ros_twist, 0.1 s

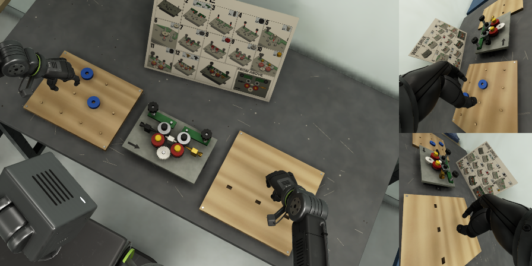R 450 -362 152, 0 0 -100, 71 70 0, 10, tips 13 24 104, 13 55 105, 5 36 62, -8 34 55, -18 33 50. L 449 276 148, 0 0 -100, -71 70 0, 28, tips 12 -12 104, 12 -67 105, 5 -37 62, -8 -34 55, -18 -33 50. Base. Camera 34 -251 1396, 35 10 -93, 46 -89 8

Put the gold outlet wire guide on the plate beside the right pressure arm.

right_twist: {linear: {x: 0.001, y: -0.004, z: -0.011}, angular: {x: 0.02, y: -0.01, z: 0.03}}
right_gripper: {position: 0.010}
right_thumb: {thumb_x: 0.000, thumb_y: 0.000, thumb_z: 0.000}
right_index: {index_x: 0.000, index_y: 0.000, index_z: 0.000}
right_middle: {middle_x: 0.000, middle_y: 0.000, middle_z: 0.000}
right_ring: {ring_x: 0.000, ring_y: 0.000, ring_z: 0.000}
right_little: {little_x: 0.000, little_y: 0.000, little_z: 0.000}
left_twist: {linear: {x: 0.000, y: 0.000, z: 0.000}, angular: {x: 0.00, y: 0.00, z: 0.00}}
left_gripper: {position: 0.028}
left_thumb: {thumb_x: 0.000, thumb_y: 0.000, thumb_z: 0.000}
left_index: {index_x: 0.000, index_y: 0.000, index_z: 0.000}
left_middle: {middle_x: 0.000, middle_y: 0.000, middle_z: 0.000}
left_ring: {ring_x: 0.000, ring_y: 0.000, ring_z: 0.000}
left_little: {little_x: 0.000, little_y: 0.000, little_z: 0.000}
cmd_vel: {linear: {x: 0.000, y: 0.000}, angular: {z: 0.00}}
